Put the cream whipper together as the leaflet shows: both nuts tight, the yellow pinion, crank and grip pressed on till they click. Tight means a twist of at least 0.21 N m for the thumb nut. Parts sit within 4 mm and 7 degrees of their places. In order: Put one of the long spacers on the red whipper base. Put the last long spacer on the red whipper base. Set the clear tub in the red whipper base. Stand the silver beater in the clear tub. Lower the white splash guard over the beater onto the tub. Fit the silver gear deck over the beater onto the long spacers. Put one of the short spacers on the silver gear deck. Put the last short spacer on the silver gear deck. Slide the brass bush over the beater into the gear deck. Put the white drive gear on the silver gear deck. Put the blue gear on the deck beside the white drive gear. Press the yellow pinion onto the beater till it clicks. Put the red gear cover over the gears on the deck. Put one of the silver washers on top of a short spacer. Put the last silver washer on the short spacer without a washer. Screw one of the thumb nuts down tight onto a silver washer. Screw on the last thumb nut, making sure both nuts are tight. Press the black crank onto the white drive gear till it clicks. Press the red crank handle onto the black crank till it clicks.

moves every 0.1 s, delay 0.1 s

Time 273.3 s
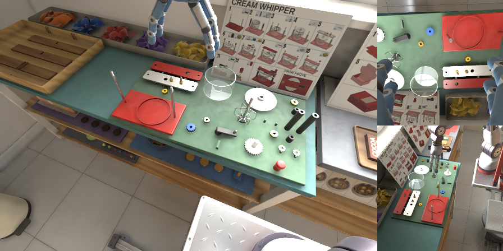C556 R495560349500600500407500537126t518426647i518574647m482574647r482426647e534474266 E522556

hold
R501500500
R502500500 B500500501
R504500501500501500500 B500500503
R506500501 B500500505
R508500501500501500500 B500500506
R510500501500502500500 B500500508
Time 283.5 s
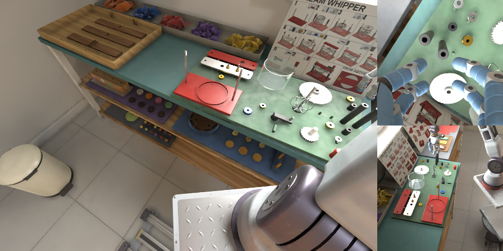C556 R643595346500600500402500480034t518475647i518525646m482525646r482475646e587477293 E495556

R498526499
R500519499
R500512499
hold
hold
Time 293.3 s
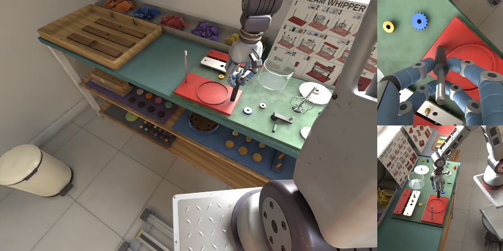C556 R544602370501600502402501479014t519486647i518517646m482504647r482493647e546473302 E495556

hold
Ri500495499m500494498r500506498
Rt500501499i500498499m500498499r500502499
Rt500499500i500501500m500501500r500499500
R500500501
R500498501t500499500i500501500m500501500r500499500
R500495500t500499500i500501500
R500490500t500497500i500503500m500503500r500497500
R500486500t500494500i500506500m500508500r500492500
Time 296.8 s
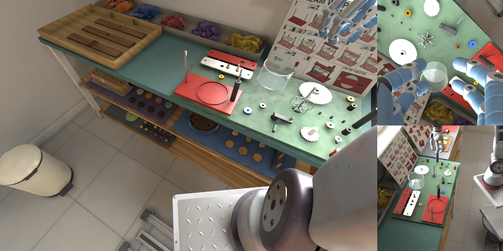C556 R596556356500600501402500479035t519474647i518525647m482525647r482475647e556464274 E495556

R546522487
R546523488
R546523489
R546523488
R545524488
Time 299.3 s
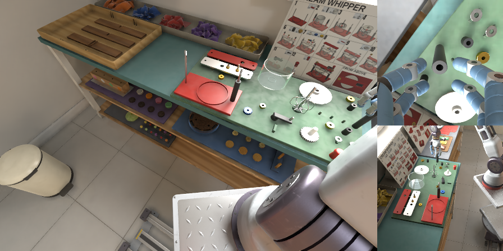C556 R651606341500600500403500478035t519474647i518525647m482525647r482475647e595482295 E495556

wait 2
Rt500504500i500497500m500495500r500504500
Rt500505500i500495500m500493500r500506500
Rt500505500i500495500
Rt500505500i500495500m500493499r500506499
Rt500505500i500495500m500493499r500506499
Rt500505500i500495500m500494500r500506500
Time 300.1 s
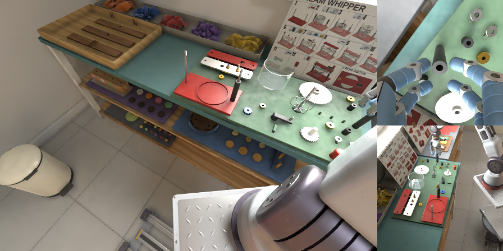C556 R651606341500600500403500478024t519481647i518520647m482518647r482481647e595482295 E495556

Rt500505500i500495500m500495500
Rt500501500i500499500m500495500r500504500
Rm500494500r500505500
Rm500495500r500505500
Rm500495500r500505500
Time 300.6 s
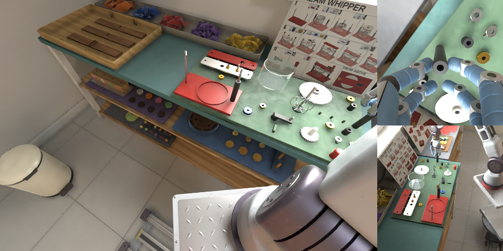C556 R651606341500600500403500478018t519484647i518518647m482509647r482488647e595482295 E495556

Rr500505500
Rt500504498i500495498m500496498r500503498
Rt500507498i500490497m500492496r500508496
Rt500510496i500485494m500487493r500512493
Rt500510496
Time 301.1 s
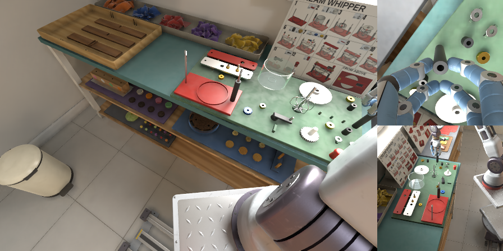C556 R651606341500600500403500478016t519485647i518517647m482505646r482493646e595482295 E495556

Ri500486495r500512494
Rm500488494
hold
hold
R500493500
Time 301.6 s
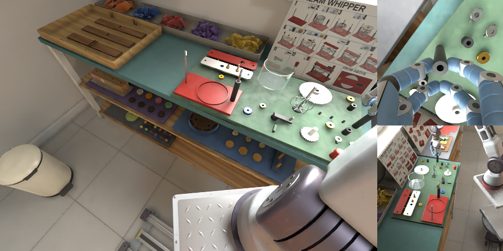C556 R651606341500600500403500478014t519486646i518516646m482505646r482493646e595482295 E495556

R500487500
R500486500
R500489500
R500493500
hold
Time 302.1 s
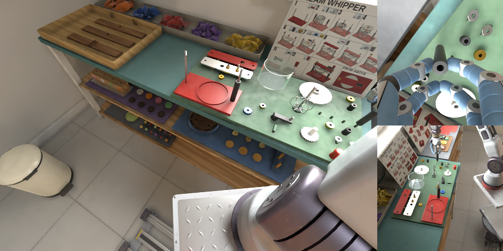C556 R651600341500600500403500478014t519486646i518516646m482505646r482493646e593480294 E495556

hold
hold
R499492500
R496481501
R486470505
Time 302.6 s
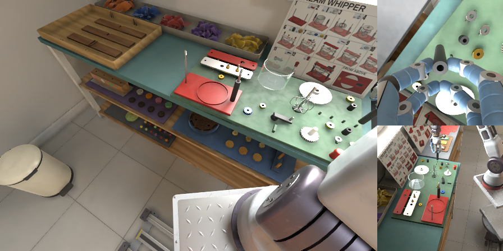C556 R651597341500600500403500478014t519486646i518516646m482505646r482493646e592480293 E495556

R474464510
R463465513
R456471516
R452477518
R451481518
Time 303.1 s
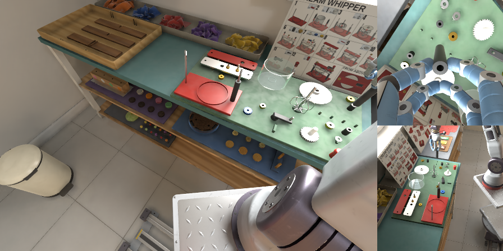C556 R633580348500600500403500478014t519486646i518516646m482505646r482493646e578472288 E495556

R451483518500499500500
R450485517
R448487517
R448487518
R449487519
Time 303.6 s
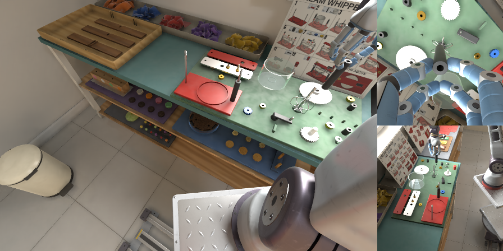C556 R605572357501600500403501477014t519486646i518516646m482505646r482493646e564467284 E495556

R449487518500499501500
R449487518
R449487517
R449488518
R449488518
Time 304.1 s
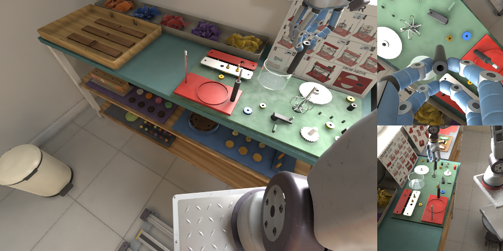C556 R577565367501600500403501476014t519486646i518516646m482505646r482493646e555466283 E495556

R450488518
R450488518500499501500
R449488519
R449487519
R449487518
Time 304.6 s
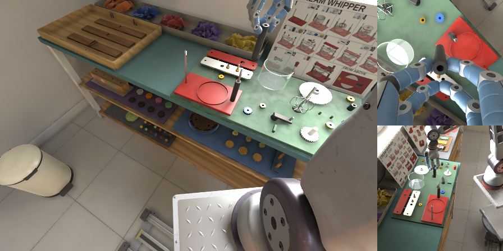C556 R549558377501600500403501475014t519486646i518516646m482505646r482493646e548467286 E495556

R449488518
R449488518
R449488518500499501500
R448488519
R448490519
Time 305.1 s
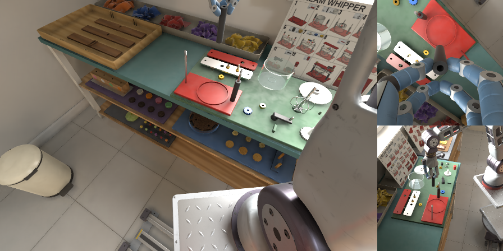C556 R521551387500600500403500474014t519486646i518516646m482505646r482493646e540470295 E495556

R450496517
R454504515
R467515512
R481523507
R493521503
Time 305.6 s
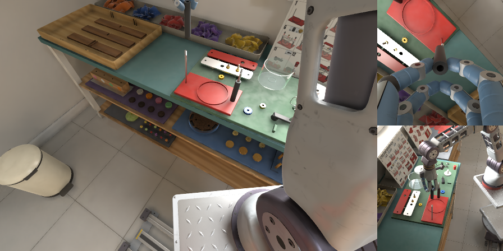C556 R498553395500600499403500474014t519486646i518516646m482505646r482493646e530476306 E495556

R498515500
R500508500
hold
hold
hold
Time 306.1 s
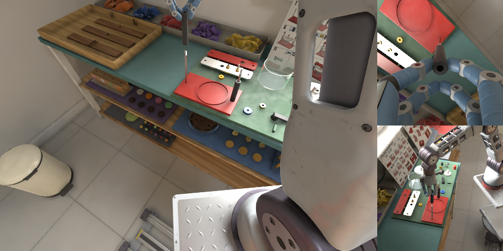C556 R497559395500600500403500474014t519486646i518516646m482505646r482493646e528478308 E495556

R501507499
R501514499
R500515500
R500512500
R500509500
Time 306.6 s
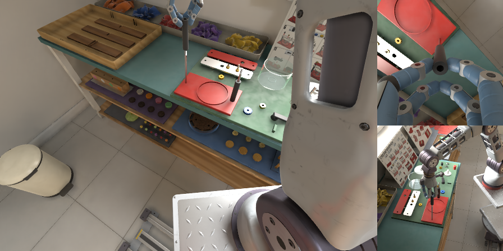C556 R497564395500600500403500474014t519486646i518516646m482505646r482493646e528478309 E495556

R500506500
R500503500
hold
hold
R500505500
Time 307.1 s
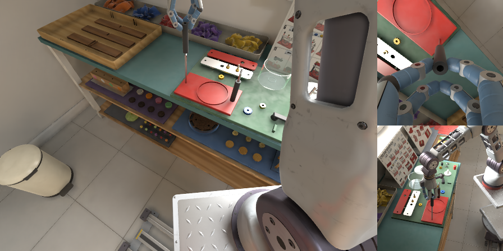C556 R497566395500600500403500474014t519486646i518516646m482505646r482493646e528479309 E495556

R500511500
R500511500
R500507500
R500505501
hold
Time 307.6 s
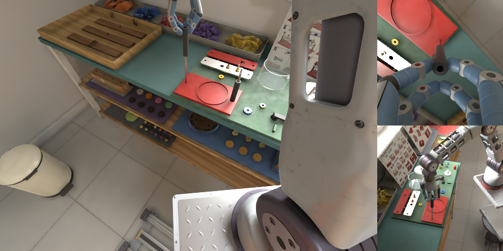C556 R497570395500600500403500474014t519486646i518516646m482505646r482493646e528479310 E495556

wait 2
R500503500
R501502501
R500502501
hold
R499503500
R499503499
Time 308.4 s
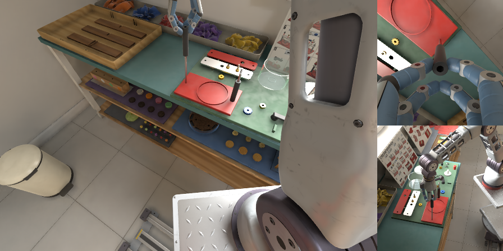C556 R497570395500600499403500474014t519486646i518516646m482505646r482493646e528479311 E495556

hold
hold
R501503499
hold
R501502500
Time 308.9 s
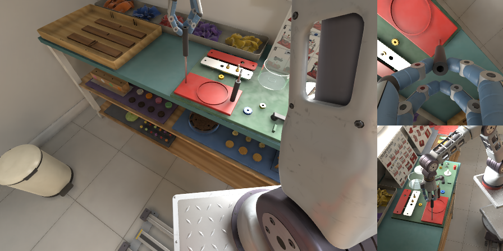C556 R497570395500600499403500474014t519486646i518516646m482505646r482493646e528479310 E495556

R501500501
R500500501
R499500501
hold
hold
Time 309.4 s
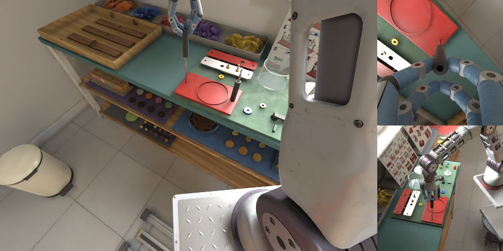C556 R497571395500600500403500474014t519486646i518516646m482505646r482493646e528479311 E495556

R500502500
R500503500
R500503500
hold
hold
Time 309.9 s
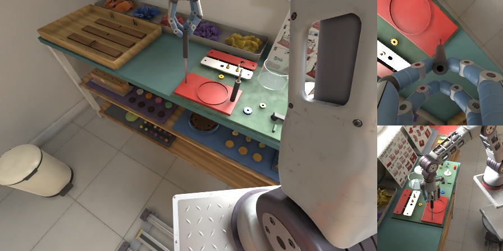C556 R497572395500600500403500474014t519486646i518516646m482505646r482493646e528479311 E495556

hold
R500507499
R500516499
R500525500
R500530500
R500532500
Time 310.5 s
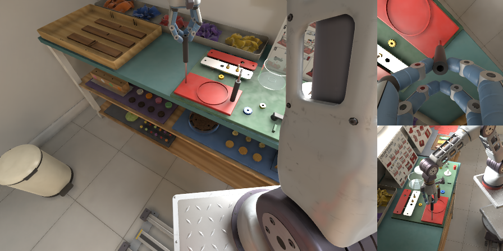C556 R497578395500600500403500474014t519486646i518516646m482505646r482493646e527481312 E495556

R500532500
R500532500
R500531500
R500528500
R500522500
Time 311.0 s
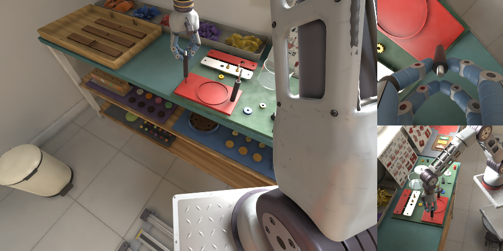C556 R497596395500600499403500474014t519486646i518516646m482505646r482493646e525485318 E495556

R500515500
R500509500
R500504500
hold
hold
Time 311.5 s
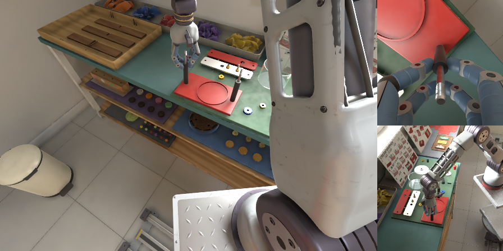C556 R497603395500600500403500474014t519486646i518516646m482505646r482493646e524488321 E495556

hold
R500501500500499500500t500504499i500493498m500494498r500506498
Rt500501500i500499500m500499500r500501500
Rt500499500i500501500m500501500r500499500
R500500500
R500498500t500499499i500501499m500501499r500499499
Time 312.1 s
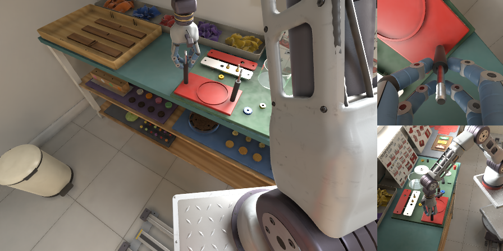C556 R497603395500600500404500473017t519484647i518517647m482506647r482492646e524488321 E495556

R500495500t500499500i500501500
R500490500t500495500i500505500m500505500r500495500
R500486500t500492500i500508500m500512500r500488500
R500487500t500491500i500509500m500517501r500485501
R500491500i500505500
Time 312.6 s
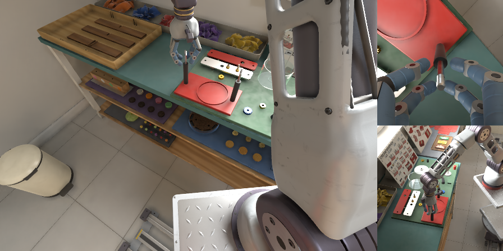C556 R497598395500600500404500473029t519478646i518523646m482513646r482484646e524486320 E495556

R500495500t500498500
Rt500501500i500499500m500504500
hold
Rr500499500
R500499500t500498500i500501500m500503500r500497500
R500493500t500494500i500505500m500506500r500494500
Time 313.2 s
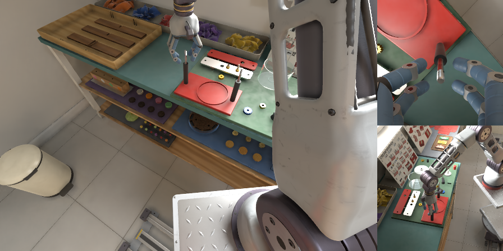C556 R497596395500600500404500473034t519475646i518525646m482525647r482475646e525486319 E495556

R501483500t500491500i500509500m500509500r500491500
R503469500t500490500i500511500m500510500r500489500
R505457501t500489500i500512500m500511500r500488500
R509453501t500489500i500512500m500512500r500488500
R515453501t500489500i500512500m500512500r500488500
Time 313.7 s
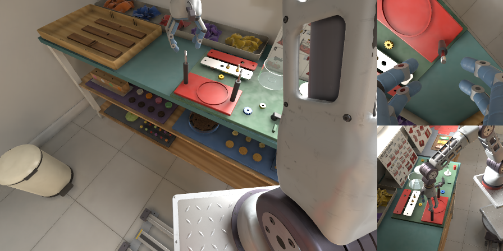C556 R499581395500600500404500473061t519461646i518538647m482538647r482462647e527482314 E495556

R523456501t500489500i500511500m500512500r500488500
R532461501t500489500i500511500m500512500r500488500
R541472501t500489500i500511500m500512500r500489500
R547482500t500489500i500512500m500511500r500489500
R550494500500499500500t500489500i500512500m500511499r500489500
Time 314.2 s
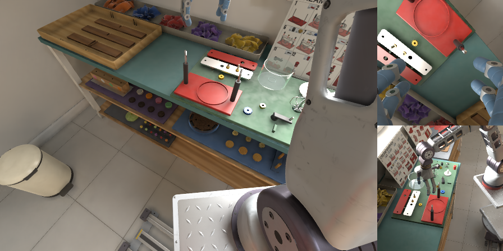C556 R516561396499600500404499473096t519443647i518556647m482557647r482444647e535476307 E495556

R552503500t500490501i500512500m500511500r500488500
R552511501t500492501i500511500m500511500r500489500
R550515501500499499500t500493501i500508500m500509500r500491500
R549518501t500494500
R548520500t500496499
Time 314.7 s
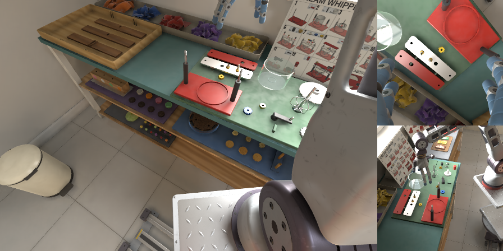C556 R543565396499600500404499472126t519428648i518573647m482573647r482426647e545474305 E495556

R547522500
R547522500500499499500
R547522500
R547522501
R546524501
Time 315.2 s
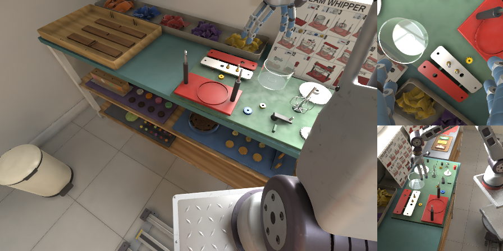C556 R569577396500600500404500471126t519426647i518574647m482574647r482426647e555477310 E495556

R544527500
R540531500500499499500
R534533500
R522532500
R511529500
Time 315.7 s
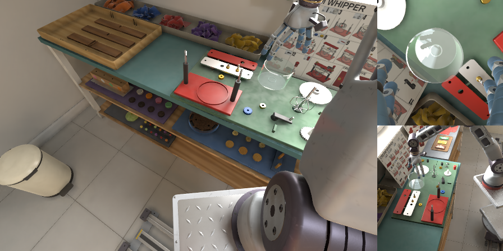C556 R591593396500600499405500470126t519426647i518574647m482574647r482426647e566484317 E495556

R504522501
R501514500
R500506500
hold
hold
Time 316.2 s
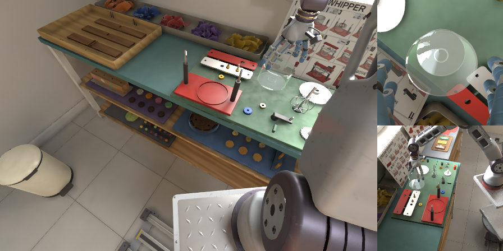C556 R592602397500600499405500470126t519426647i518574647m482574647r482426647e568487321 E495556

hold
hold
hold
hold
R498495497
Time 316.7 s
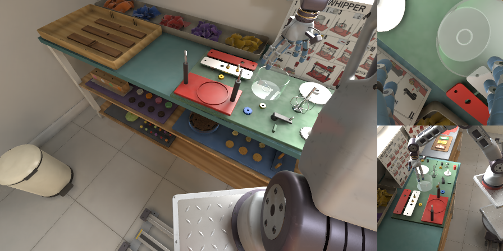C556 R592601397501600500405500470126t519426647i518574647m482574647r482426647e568487321 E495556

R495490493
R489486485500499500500
R483487476500498501500
R482494474500497501500
R484505478500498500500
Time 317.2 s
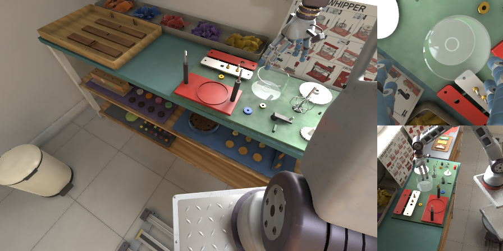C556 R587596389500600500405500468126t519426647i518574647m482574647r482426647e565482315 E495556

R489517485
R494526492
R498528497
R500524499
R501517500
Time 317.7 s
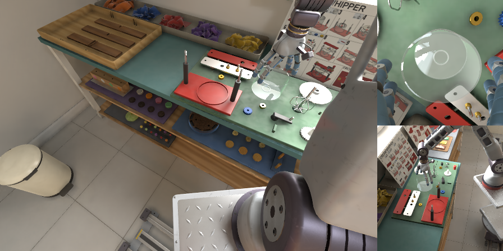C556 R583607383500600500406500467126t519426647i518574647m482574647r482426647e564481314 E495556

R500512500
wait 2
R500500500
hold
Rt500502500i500499500m500498500r500502500
R499500499t500506500i500495500m500495500r500506500
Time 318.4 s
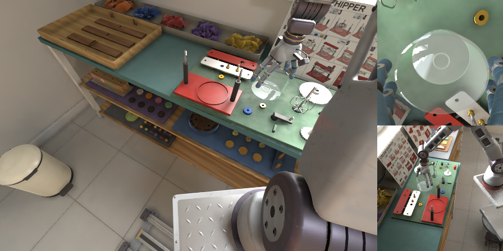C556 R583611383500600500406500467126t519426647i518574647m482574647r482426647e564483317 E495556

R498500499t500509500i500492500m500492500r500509500
Rt500510500i500490500m500490500r500510500
Rt500510499i500490499m500490499r500510499
Rt500507499i500490499m500490499r500510499
Rt500498501i500496501m500496501r500503501
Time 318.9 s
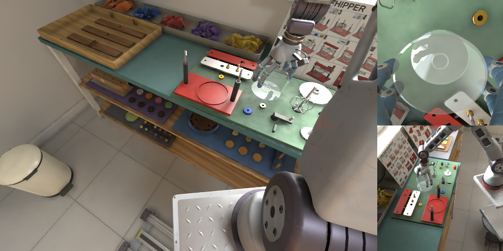C556 R582611383500600500406500467110t519437646i518563647m482563647r482437647e564483317 E495556

R500499499t500505503i500485503m500485503r500514503
Rt500514504i500475504m500475504r500526504
Rt500518503i500473503m500473503r500530503
Ri500474502m500474502
R500500500r500529502
